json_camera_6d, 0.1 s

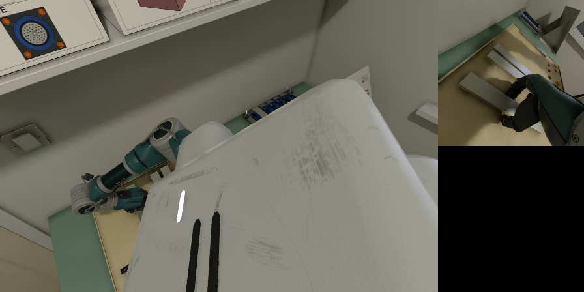R -298 224 862, 7 65 76, 84 -46 31, 45, tips 14 17 124, 24 77 125, 6 78 126, -10 40 66, -21 39 60. Base. Camera 1649, -7 -65 -76
{"arm": {"position": [-0.298, 0.224, 0.862], "rotation": [-0.544, -0.613, 0.573, 0.836, -0.456, 0.306], "gripper": 0.045, "thumb": [0.014, 0.017, 0.124], "index": [0.024, 0.077, 0.125], "middle": [0.006, 0.078, 0.126], "ring": [-0.010, 0.040, 0.066], "little": [-0.021, 0.039, 0.060]}, "base": [0.000, 0.000, 0.000]}

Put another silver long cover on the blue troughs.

{"arm": {"position": [-0.298, 0.223, 0.862], "rotation": [-0.544, -0.613, 0.573, 0.836, -0.455, 0.306], "gripper": 0.032, "thumb": [0.015, 0.026, 0.124], "index": [0.024, 0.068, 0.125], "middle": [0.006, 0.069, 0.126], "ring": [-0.010, 0.040, 0.066], "little": [-0.021, 0.039, 0.060]}, "base": [0.000, 0.000, 0.000]}
